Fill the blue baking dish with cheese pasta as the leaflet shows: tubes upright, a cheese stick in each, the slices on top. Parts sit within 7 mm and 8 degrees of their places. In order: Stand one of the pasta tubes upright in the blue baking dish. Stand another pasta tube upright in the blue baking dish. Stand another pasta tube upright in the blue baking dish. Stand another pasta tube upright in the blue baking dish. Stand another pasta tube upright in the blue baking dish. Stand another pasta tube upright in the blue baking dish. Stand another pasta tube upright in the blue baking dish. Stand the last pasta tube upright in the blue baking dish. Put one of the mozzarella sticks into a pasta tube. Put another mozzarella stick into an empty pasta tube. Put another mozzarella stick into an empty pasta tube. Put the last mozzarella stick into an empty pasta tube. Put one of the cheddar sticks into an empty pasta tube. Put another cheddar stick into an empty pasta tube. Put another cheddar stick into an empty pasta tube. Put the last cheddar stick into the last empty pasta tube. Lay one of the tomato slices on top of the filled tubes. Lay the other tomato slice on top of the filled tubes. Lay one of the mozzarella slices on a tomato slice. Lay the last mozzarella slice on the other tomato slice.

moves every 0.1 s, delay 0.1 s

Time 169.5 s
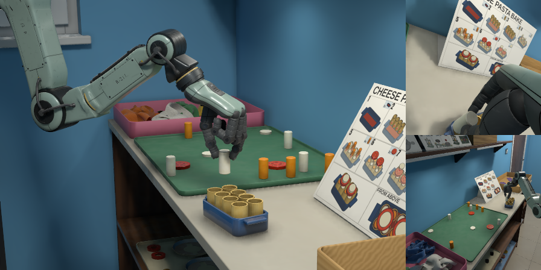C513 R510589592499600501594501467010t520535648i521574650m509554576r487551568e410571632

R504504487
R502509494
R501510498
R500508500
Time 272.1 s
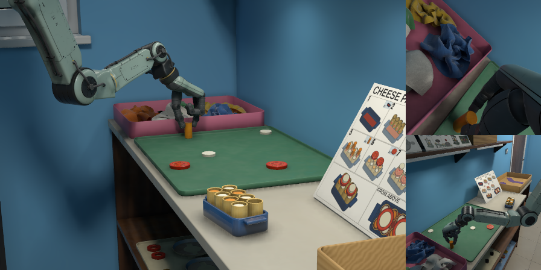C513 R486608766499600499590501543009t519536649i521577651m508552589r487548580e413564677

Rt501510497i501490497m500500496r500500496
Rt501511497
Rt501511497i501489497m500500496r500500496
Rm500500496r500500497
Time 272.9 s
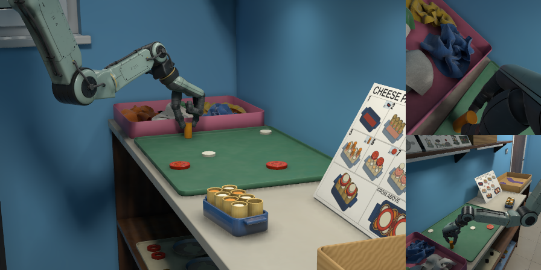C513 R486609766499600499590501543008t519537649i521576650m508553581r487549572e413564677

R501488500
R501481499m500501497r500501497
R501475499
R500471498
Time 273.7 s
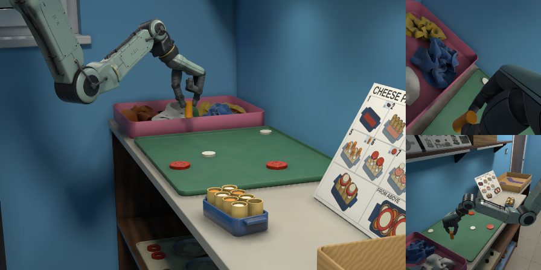C513 R487590761500600500591500542009t519537649i521576650m508554576r487551568e415563678

R506497461499505501500
R506500458500505500500
R507500456500505500500
R507499456499506500500
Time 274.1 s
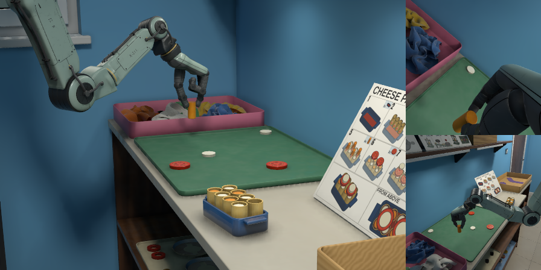C513 R490588743500600500594500535009t519537649i521576650m508554576r487551567e413567670

R507499456499506500500
R508500457499505500500
R509500458499505500500
R508500457499505500500
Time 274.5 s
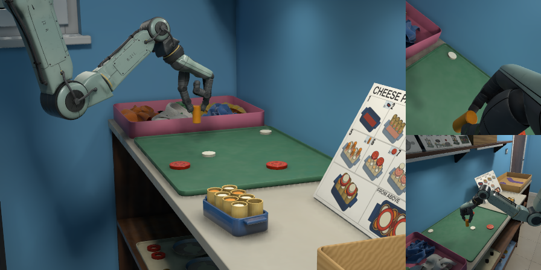C513 R494588724500600500596500527009t519537649i521576650m508554576r487551567e409570660

R507500456499505500500
R506500457499506500500
R506500458499506500500
R506499458499505500500
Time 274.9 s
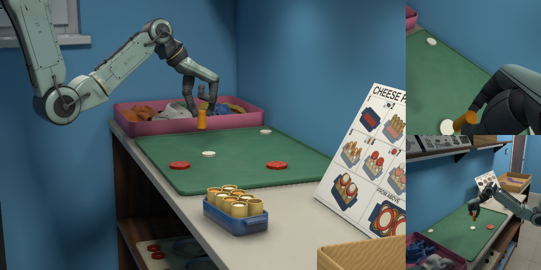C513 R497588704499600500598501519009t519537649i521576650m508554576r487551567e405571653

R506499458500505500500
R506499457500506500500
R506500457499506500500
R506501458499505500500
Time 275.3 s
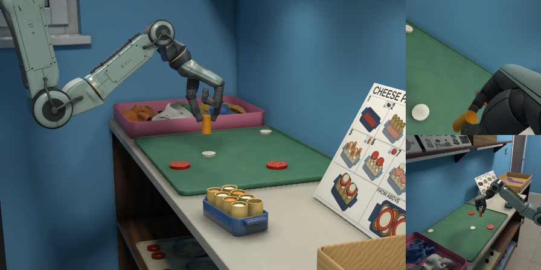C513 R500587685499600501599501511009t519537649i521576650m508554576r487551567e402572648

R506502458499505500500
R506501458499506499500
R506500459499505499500
R507500459499505500500
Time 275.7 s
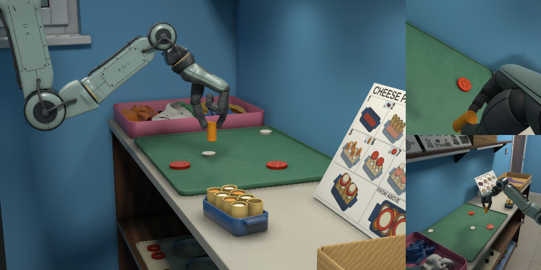C513 R504588666500600500600500503009t519537649i521576650m508554576r487551567e400573644

R507500459499506500500
R507500459499506500500
R508499458499505500500
R509499457499505500500
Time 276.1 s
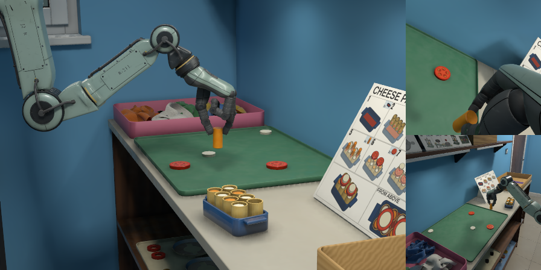C513 R507588648499600500600501495009t519537649i521576650m508554576r487551567e401573643

R509500457499506500500
R508500458499506500500
R508498458499505499500t502510498
R507499458500505499500
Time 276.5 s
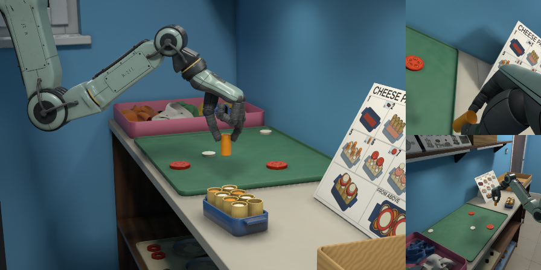C513 R512588629500600500599500486009t519537649i521576650m508554576r487551567e405572640

R506500458500506500500
R505500458499506500500
R505499457499505500500
R506499457499505500500
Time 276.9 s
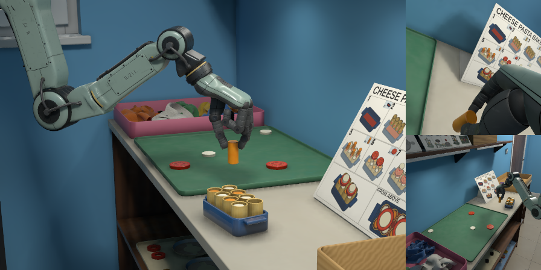C513 R515588610500600500598500478009t520537649i521576650m508554576r487551567e411571636

R507500458499505500500
R507500458499506500500
R506500458499506499500
R505500458499505499500
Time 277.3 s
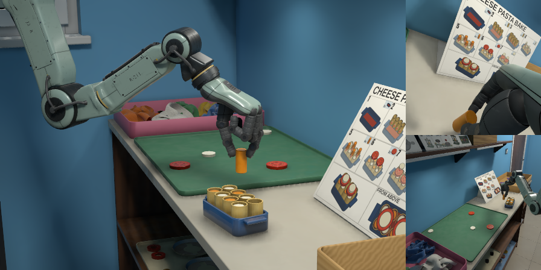C513 R518588590500600500595501470009t520537649i521576650m508554576r487551567e417569629

R505499458499505500500
R505498461499505500500
R505499465499505500500
R504499470499504500500
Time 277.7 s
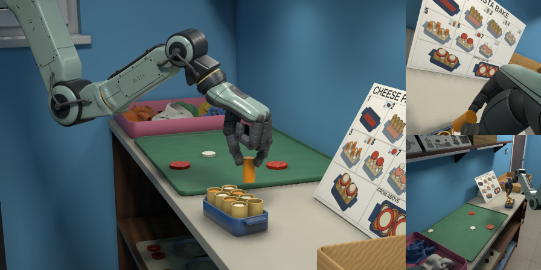C513 R521588572500600500593500463009t520537649i521576650m508554576r487551567e423565622

R503499475499503499500
R503503484500502499500
R502508491
R501509496499501500500
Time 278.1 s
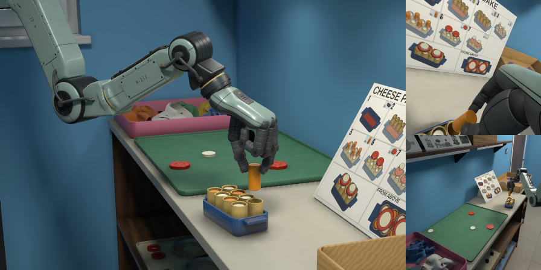C513 R523589563500600500591500460009t520537649i521576650m508554576r487551567e427563616

R500508499
R500504501
hold
hold
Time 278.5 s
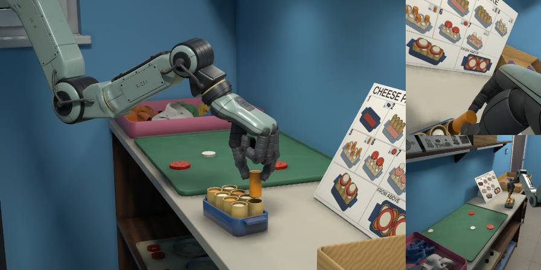C513 R523591562500600500591500459009t520537649i521576650m508554576r487551567e426563617

hold
R500501500
R500502500
R499502500
R499501501
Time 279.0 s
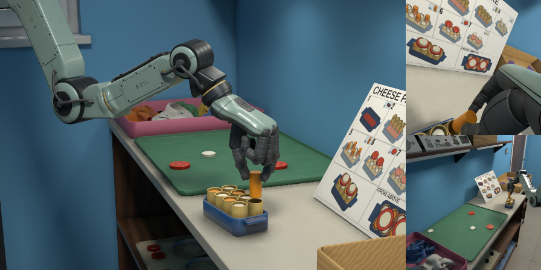C513 R523592562500600499591500459009t520537649i521576650m508554576r487551567e426563617

R500501501
R500502501
R500502501
R499502501
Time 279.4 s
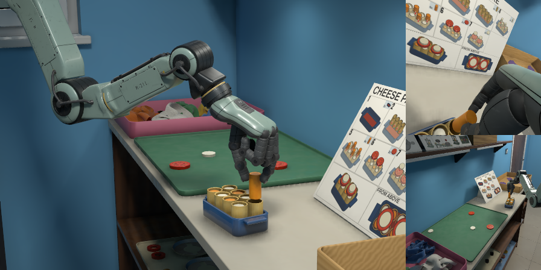C513 R523593562500600499591500459009t520537649i521576650m508554576r487551567e426563617

R499502501
R499502500
R500502500
R500502500
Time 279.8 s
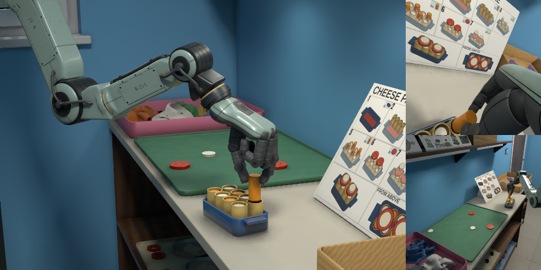C513 R523594563500600499591500459009t520537649i521576650m508554576r487551567e425564617

R500502500
R500502500
R500502500
R500502500
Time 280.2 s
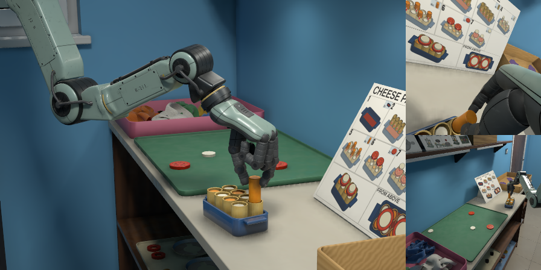C513 R523595562500600499591500459009t520537649i521576650m508554576r487551567e425564618

R500503500
R500504500
R500504500
R500504500
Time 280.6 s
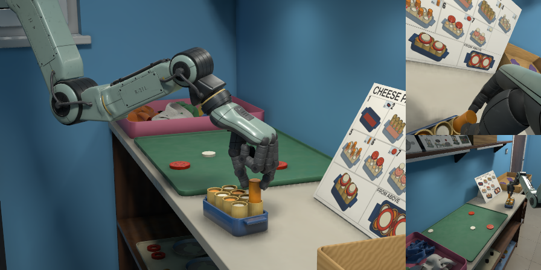C513 R523596562500600500591500459009t520537649i521576650m508554576r487551567e425564618

R500505500
R500505501
R500505501
R500504500
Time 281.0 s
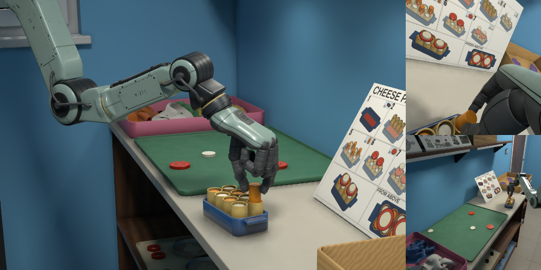C513 R523599563500600500591500459009t520537649i521576650m508554576r487551567e424564618

R500504500
R500504500
R500504500
R500505500
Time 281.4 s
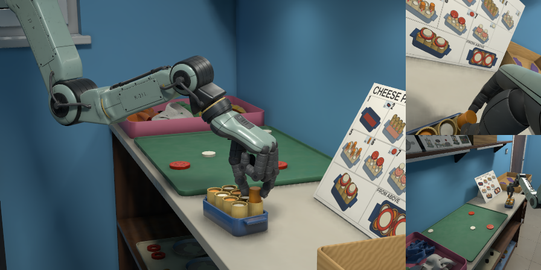C513 R523601563500600499591500459009t520537649i521576650m508554576r487551567e424564618

R500504500
R500503500
hold
R499502500
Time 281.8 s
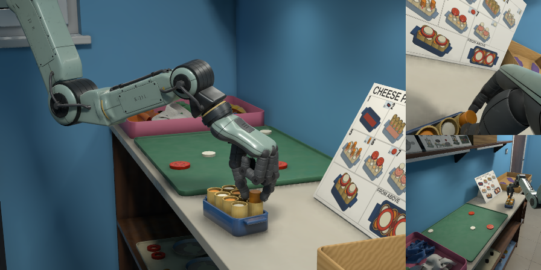C513 R523602562500600500591500459009t520537649i521576650m508554576r487551567e424564618

hold
hold
hold
Rt500505499i500494499
Rt500501500i500499500
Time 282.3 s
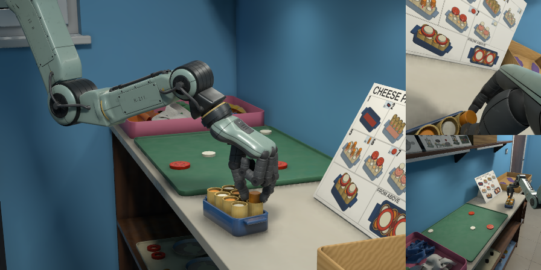C513 R523603562500600499591500459009t520537649i521576650m508554576r487551567e424565619

Rt500499500i500501500
hold
Rt500499500i500501500
Rt500499500i500501500
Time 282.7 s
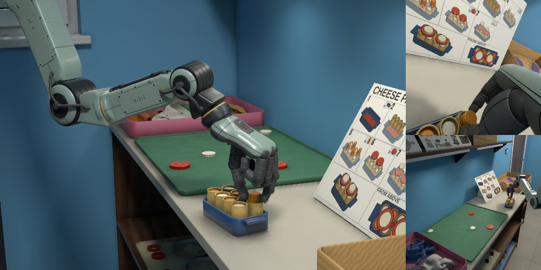C513 R523603562500600499591500459011t520535649i521577651m508554576r487551567e424565619

Rt500495500i499505500m500500501r500500501
Rt500492499i499507499m500501504r500498506
Rm500498508r500499506
Rt500496500m500498509r500499506
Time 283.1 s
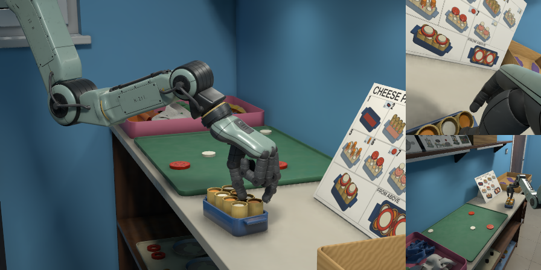C513 R523603562500600499591500459020t520530649i520583650m508555578r487550571e424565619

Rm500499507r500499506
Rm500501504r500499505
Rm500500503r500499504
hold
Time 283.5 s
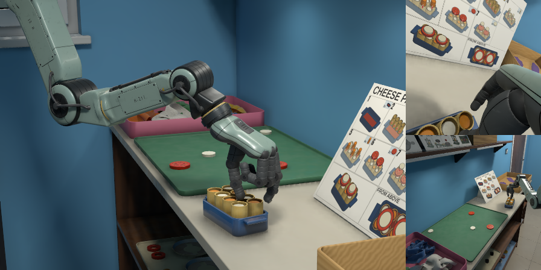C513 R523603562500600499591500459023t519527649i520585650m508553587r487549578e424565619

Rm500500502
hold
Rm500500501
R500497500
R500492500
R500488503
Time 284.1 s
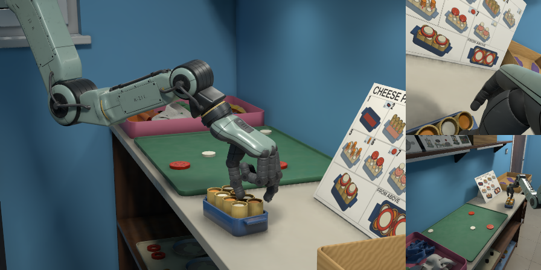C513 R523602562500600499591500459023t519527649i520585650m508552589r487548579e424564619

R502488509500499500500
R505490518500497500500
R508495528500495500500
R509499536500494500500
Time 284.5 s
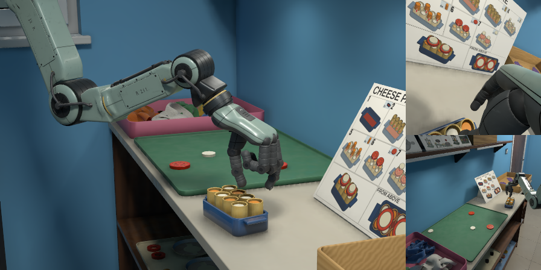C513 R524597568500600499592499462023t519527649i520585650m508552589r487548579e424565620

R508501541500493500500
R508500542500493500500
R508501542501493500500
R509501541501493500500
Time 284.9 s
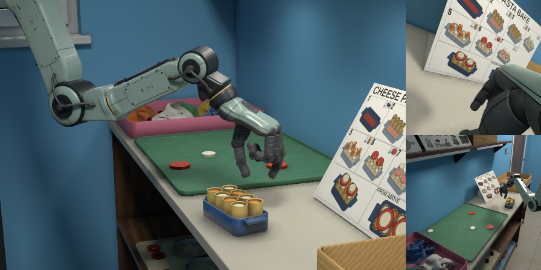C513 R528597587500600499596499471023t519527649i520585650m508552589r487548579e423566626

R510501540500493500500
R511501540500493500500
R511501540501493500500
R510501541501493500500
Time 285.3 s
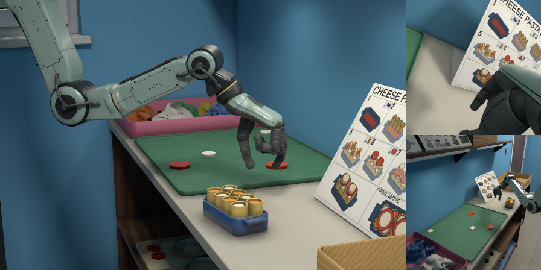C513 R532598605500600498598499482023t519527649i520585650m508552589r487548579e422567631

R509501540501493500500
R509500540501493500500
R509500540501493500500
R509500541501493500500
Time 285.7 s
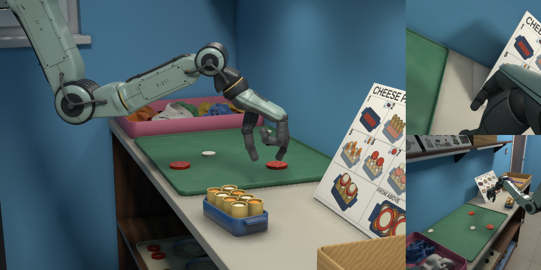C513 R536598623500600499600500493023t520527649i520585650m508552589r487548579e424567635

R509501541500493499500
R510501541500493499500
R511501542501493500500
R511500541501493500500
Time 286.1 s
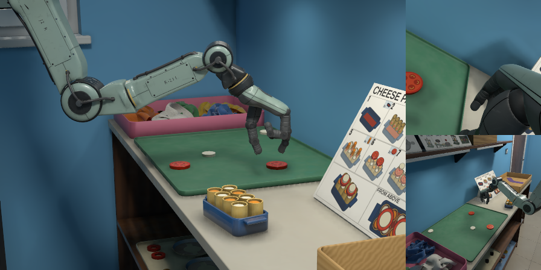C513 R539598642500600499600500504023t520527649i520585650m508552589r487548579e426567640

R510500540501493500500
R510500540501493500500
R510499541500493499500
R508500539500494499500
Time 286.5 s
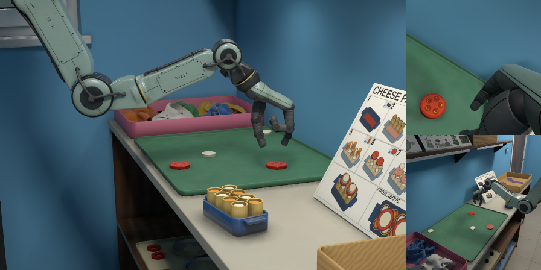C513 R544598660500600499599500514023t520527649i520585650m508552589r487548579e431565644

R507502534501495500500
R506507526501496500500
R504514515
R502517507501499499500
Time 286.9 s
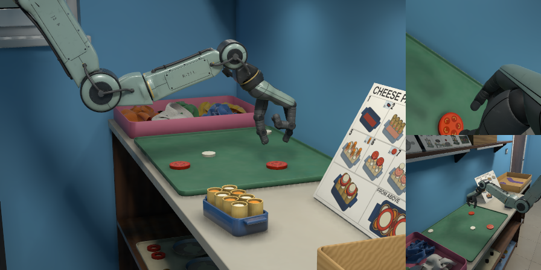C513 R546601674500600499598500521023t520527649i520585650m508552589r487548579e434563649

R500517501
R499515499
R500512499
R500507500
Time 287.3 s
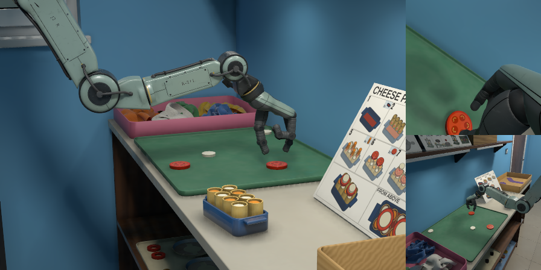C513 R547608675501600500598499522023t520527649i520585650m508552589r487548579e433563649

hold
R500500500
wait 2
R500501500t500496500i500504500
R500503500t500493500i500507500
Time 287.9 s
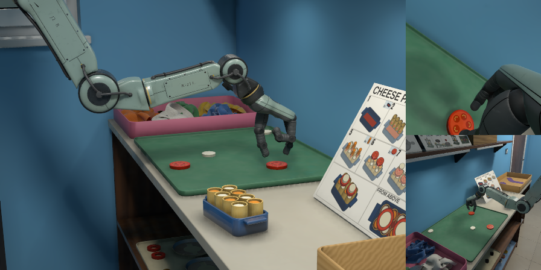C513 R547609675501600500598499522023t520527649i520585650m508552589r487548579e433563649

R500505500t500490500i499510500
R500505500t500489500i499510500
R500505499t500491500i500508500
R501505499i500505500
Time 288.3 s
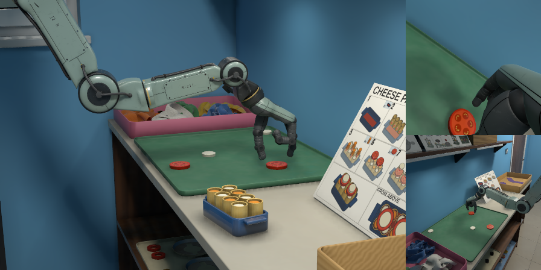C513 R547611675501600500598499522040t519516649i519597650m508552589r487548579e433563649

R501505500
R500504500
R499505500
R499505500
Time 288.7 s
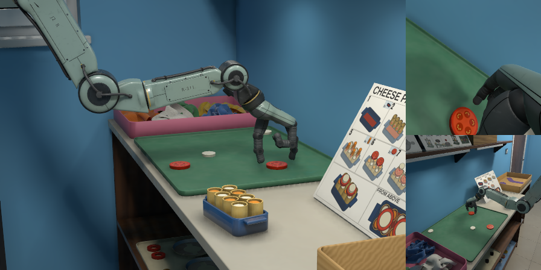C513 R547613675501600500598499522045t520512649i519600650m508552589r487548579e433563649

R500505500
R500505500
R501504500
R500503500
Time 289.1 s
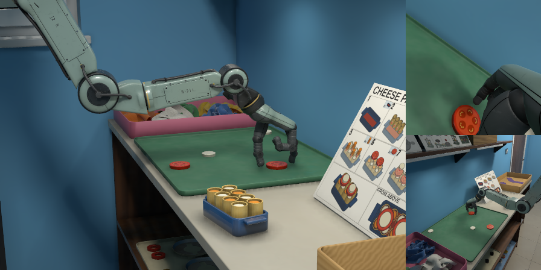C513 R547616675501600500598499522045t520512649i519600650m508552589r487548579e433563649

R500502500
hold
R500501500
R500501500
R500501500
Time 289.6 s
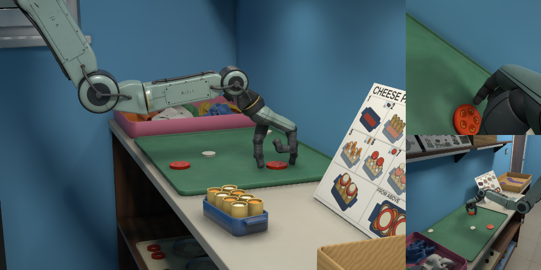C513 R547617675501600500598499522045t520512649i519600650m508552589r487548579e433563649

R500500500
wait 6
R500501500500500501500
R500501500499500502500
R500501500
hold
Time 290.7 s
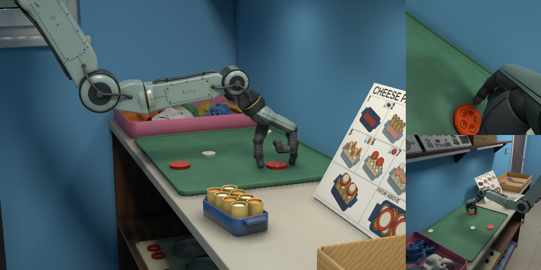C513 R547617675499600500598501522045t519512649i519600650m508552589r487548579e434563649

hold
Rt500503499i500496500
Rt500505500i500494500
Rt500506500
Rt500505500i500495500
Rt500504500i500495500
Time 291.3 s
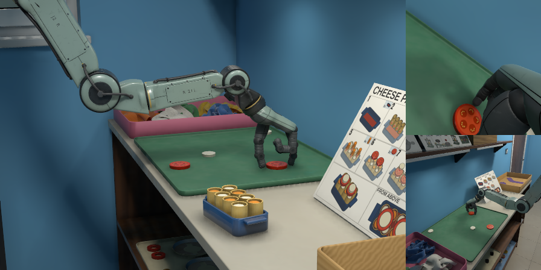C513 R547617675499600499598501522039t519516649i519596650m508552589r487548579e434563649

Rt500504500i500495500
Rt500504500i500495500
R500501500500500500500i500495500
R499501500501500499500t500502500i501497500
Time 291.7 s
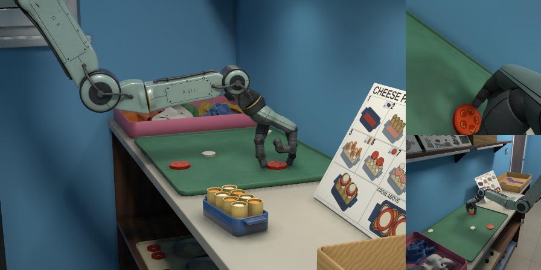C513 R547617675499600499598501522033t519520649i519593650m508552589r487548579e434563649

Rt500506499i501494499m500500497r500500497
R500502500500500499500t501507499i501493499m500500496r500500496
R500502500
Rm500500496r500500497
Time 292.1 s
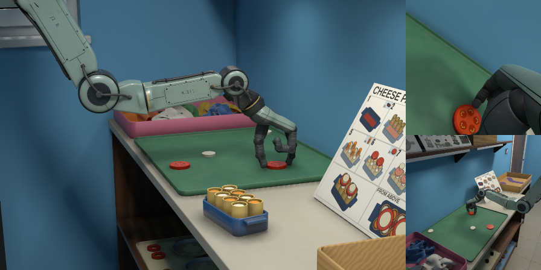C513 R547617675501600500598499522032t519520649i519591650m508552586r487548576e433563649

Rm500500496r500500497
Rm500500496r500500497
Rm500500497r500501497
hold
